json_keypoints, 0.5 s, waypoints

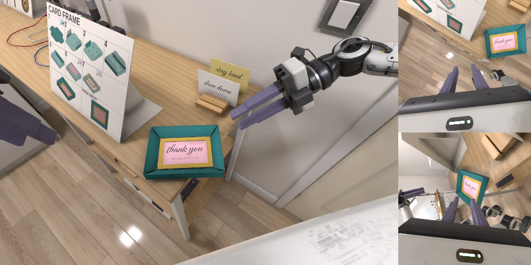R 416 -201 129, 4 84 -54, -13 -53 -84, 37. L 396 200 227, 24 -6 -97, -23 -97 0, 40. Base. Head -16 52. Camera 142 -20 477, 59 -16 -79, -27 -96 0
{"right": {"points": [410.6, -301.3, 194.6, 419.5, -185.4, 153.4, 412.2, -215.9, 105.6]}, "left": {"points": [367.7, 207.1, 343.4, 388.9, 170.9, 227.0, 403.0, 229.4, 227.0]}, "base": [0.0, 0.0, 0.000], "head": [-0.271, 0.911]}

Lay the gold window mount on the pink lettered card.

{"right": {"points": [393.2, -320.7, 224.4, 402.4, -198.5, 192.8, 392.6, -241.4, 125.8]}, "left": {"points": [368.0, 206.9, 343.6, 389.2, 170.9, 227.2, 403.3, 229.4, 227.2]}}
